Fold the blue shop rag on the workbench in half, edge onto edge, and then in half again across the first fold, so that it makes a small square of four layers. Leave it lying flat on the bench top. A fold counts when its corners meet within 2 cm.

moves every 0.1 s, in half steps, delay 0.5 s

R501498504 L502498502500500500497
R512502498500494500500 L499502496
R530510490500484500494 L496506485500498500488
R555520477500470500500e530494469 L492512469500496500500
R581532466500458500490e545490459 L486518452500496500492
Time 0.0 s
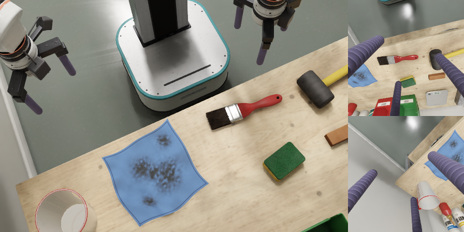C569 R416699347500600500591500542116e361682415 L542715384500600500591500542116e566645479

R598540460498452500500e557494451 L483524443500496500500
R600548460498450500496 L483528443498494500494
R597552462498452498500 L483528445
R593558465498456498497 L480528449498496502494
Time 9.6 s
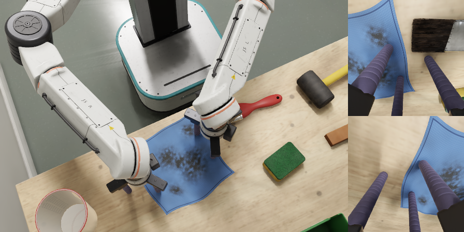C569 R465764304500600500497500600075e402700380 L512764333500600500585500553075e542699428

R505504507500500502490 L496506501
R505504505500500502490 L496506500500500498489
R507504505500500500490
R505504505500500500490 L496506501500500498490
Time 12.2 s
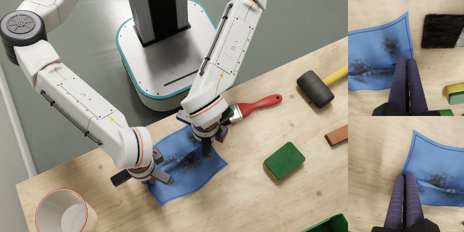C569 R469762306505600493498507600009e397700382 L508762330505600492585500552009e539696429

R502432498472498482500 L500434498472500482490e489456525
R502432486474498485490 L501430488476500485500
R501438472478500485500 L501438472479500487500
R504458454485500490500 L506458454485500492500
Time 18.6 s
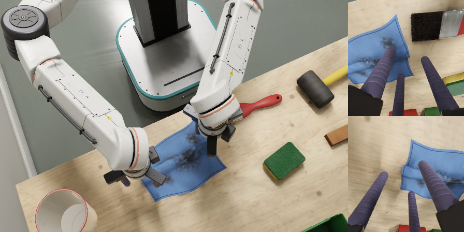C569 R466755307500600500503500600073e401696382 L511755331500600500590500544061e533701427

R503508504500500500484 L501510506500500500486
R505522505500500500481 L500522504500500500484
R504536502 L500534504
R502540502 L501538506
R502530502 L501530506
R502516502 L501518506
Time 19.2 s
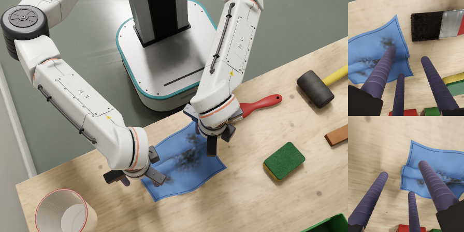C569 R466755307500600500503500600073e401696382 L511755331500600500590500544061e533701427

R501504504 L501508508
R501504504500500500512 L503504508500500500510
R500504502 L505504509500500500500
R498504500500500502528 L509504509500500500522e514508498
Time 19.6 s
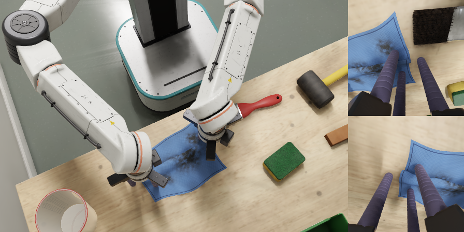C569 R466762307500600500503500600054e401699381 L511762330500600500590500544045e534704427

L511504511
R498504502500500500516 L513504512500500500513
R496504501 L513504512
R496504500500500502514 L513504512500500500511
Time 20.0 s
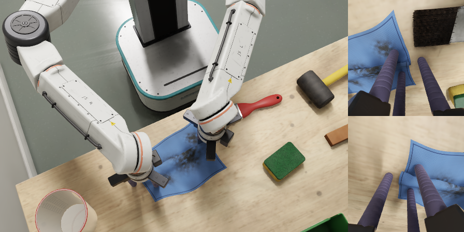C569 R467764307501600500503500600054e400700381 L511764331500600500590500544054e535704427

R496502500 L513504510
R498504502498500502506 L511504507500500498506
R496504501 L509504507
L507504507
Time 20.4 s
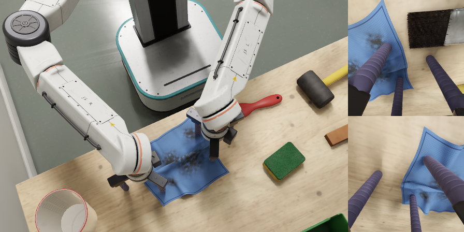C569 R466764307501600500503500600097e401700381 L513764332500600499590501545082e541702427

hold
R500500502500500500496 L503500504
R500486502 L503486504
R502470502498500502490 L501470506500500498487
